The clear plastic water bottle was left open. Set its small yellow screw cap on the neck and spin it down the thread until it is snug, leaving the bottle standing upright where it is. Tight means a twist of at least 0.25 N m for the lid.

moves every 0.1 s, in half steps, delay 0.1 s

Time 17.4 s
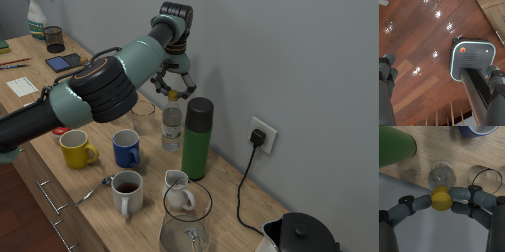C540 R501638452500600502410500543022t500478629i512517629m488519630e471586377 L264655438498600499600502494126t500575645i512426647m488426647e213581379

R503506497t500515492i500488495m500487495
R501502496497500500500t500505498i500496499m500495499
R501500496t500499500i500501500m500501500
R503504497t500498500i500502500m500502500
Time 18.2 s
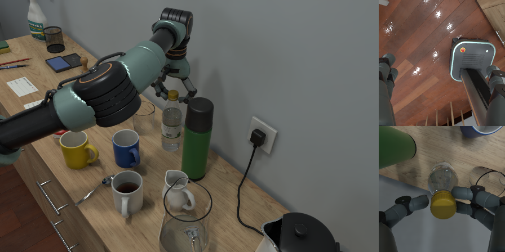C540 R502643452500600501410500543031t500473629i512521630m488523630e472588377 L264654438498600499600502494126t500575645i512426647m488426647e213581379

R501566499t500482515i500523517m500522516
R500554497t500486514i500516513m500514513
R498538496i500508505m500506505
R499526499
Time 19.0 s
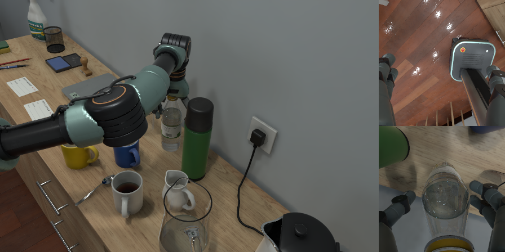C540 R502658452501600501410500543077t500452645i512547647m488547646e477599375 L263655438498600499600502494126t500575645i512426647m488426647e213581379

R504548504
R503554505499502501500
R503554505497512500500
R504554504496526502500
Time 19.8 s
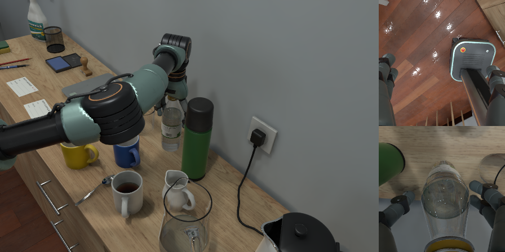C540 R503658452501600502429499571078t500452645i512547647m488547646e477598376 L263655437498600499600502495126t500575645i512426647m488426647e213581379

R504554504497562503500
R506554502497560503500
R506554502495560503500
R506554502496562504500
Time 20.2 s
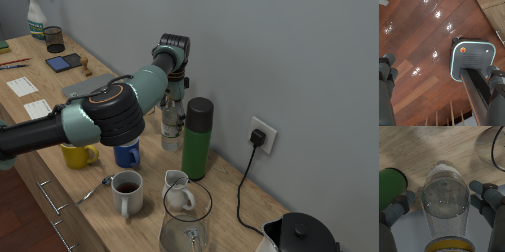C540 R503658451503600502465499594078t500452645i512547647m488547646e477599376 L263655437498600499600502495126t500575645i512426647m488426647e213580379

R507554504497562503500
R507554504497560503500
R507552504497538503500
R504550504
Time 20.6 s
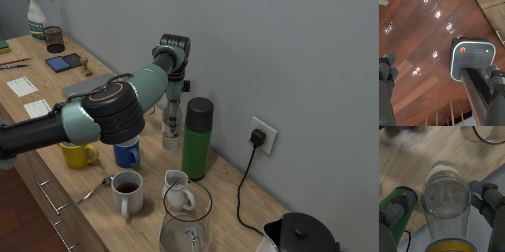C540 R503658451503600501505499600078t500452645i512547647m488547646e477598376 L263655437498600499600502494126t500575645i512426647m488426647e213580379

hold
R506550502
R506548502
R506534500
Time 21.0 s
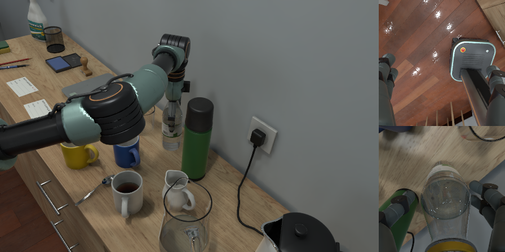C540 R503658451502600501507499600078t500452645i512547647m488547646e477598376 L263655437498600499600502494126t500575645i512426647m488426647e213580379

R504516498
R500488497
R494458495
R494420495
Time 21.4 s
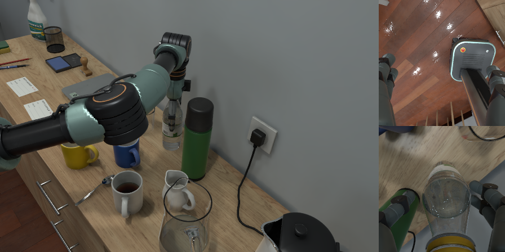C540 R503657451501600500507500600078t500452645i512547647m488547646e477598376 L264655438498600499600502494126t500575645i512426647m488426647e213581379

R496396496
R496388499
R497396500
R496394499
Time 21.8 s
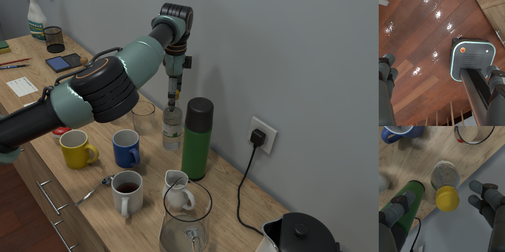C540 R502636451501600500508500600078t500452645i512547647m488547646e471586377 L264654438498600499600502495126t500575645i512426647m488426647e213581379

R491396492
R478404480
R465414467
R458434460
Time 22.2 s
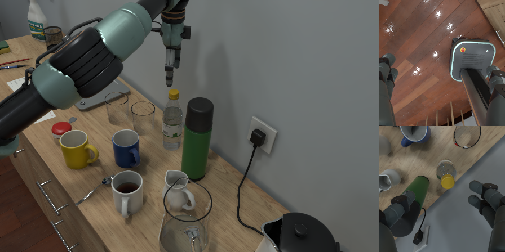C540 R499615449501600500508500600078t500452645i512547647m488547646e464574379 L264654438498600499600502494126t500575645i512426647m488426647e213581379

R454452459
R458466463
R467476471
R482486484
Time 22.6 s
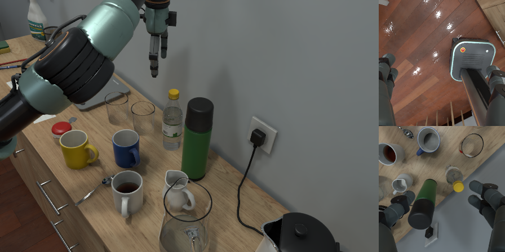C540 R491605441502600500508500600078t500452645i512547647m488547646e462571371 L264654438498600499600502494126t500575645i512426647m488426647e213581379

hold
R500500497
hold
hold
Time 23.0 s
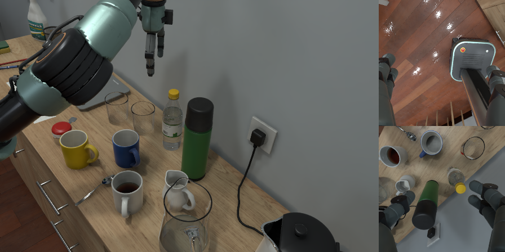C540 R489604440501600500508500600078t500452645i512547647m488547646e461570369 L264655438498600499600502495126t500575645i512426647m488426647e213581379

hold
hold
hold
hold
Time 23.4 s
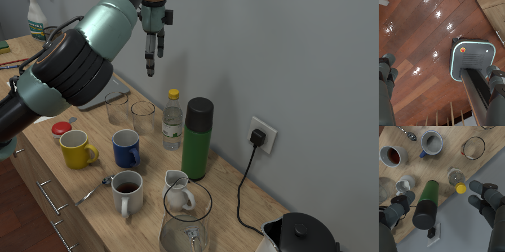C540 R489604439501600500508500600078t500452645i512547647m488547646e462571369 L264654438498600499600502494126t500575645i512426647m488426647e213581379

hold
hold
hold
hold
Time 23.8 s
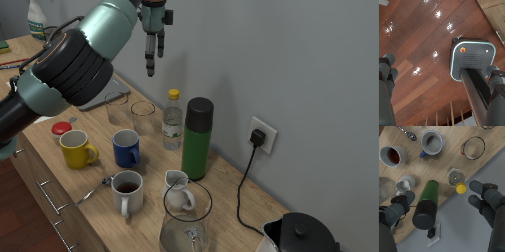C540 R489604440501600500508500600078t500452645i512547647m488547646e462571369 L264654438498600499600502494126t500575645i512426647m488426647e213581379

done
